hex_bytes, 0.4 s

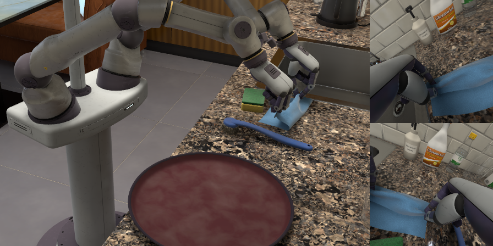R 281 642 1172, 11 98 18, 77 3 -64, 0, tips 16 41 138, 23 54 138, 5 32 82, -11 28 70. L 371 661 1309, -5 99 -8, -94 -2 34, 0, tips 18 -45 135, 23 -60 136, 6 -32 79, -11 -28 71. Camera 694, 2 51 86, 100 -4 0

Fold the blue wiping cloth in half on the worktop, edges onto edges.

82C85C7F580B7F9801FFF8008008008008008008008008008008008007FF7898C0800800800FFF800800800800800800800800800800800800
